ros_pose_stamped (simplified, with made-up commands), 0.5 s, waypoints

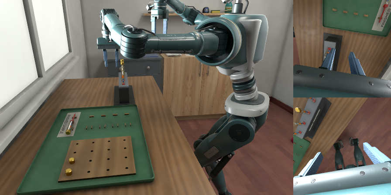R 417 -3 331, 0 0 -100, 0 -100 0, 110. L 487 318 214, 1 -1 -100, 80 60 0, 38. Base. Camera -187 1048 442, 51 -77 -38, -84 -55 0
right_pose: {position: {x: 0.4167, y: -0.0026, z: 0.3308}, orientation: {x: -1.000, y: 0.000, z: 0.000, w: 0.000}}
right_gripper: {position: 0.1100}
left_pose: {position: {x: 0.4874, y: 0.3184, z: 0.2138}, orientation: {x: 0.445, y: 0.896, z: -0.001, w: 0.005}}
left_gripper: {position: 0.0375}
base: {forward: 0.0000, left: 0.0000, turn_left: 0.000}

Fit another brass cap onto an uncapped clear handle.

right_pose: {position: {x: 0.4166, y: -0.0025, z: 0.3309}, orientation: {x: -1.000, y: 0.000, z: 0.000, w: 0.000}}
left_pose: {position: {x: 0.4088, y: 0.4907, z: 0.1569}, orientation: {x: 0.222, y: 0.975, z: 0.000, w: 0.001}}
left_gripper: {position: 0.0319}
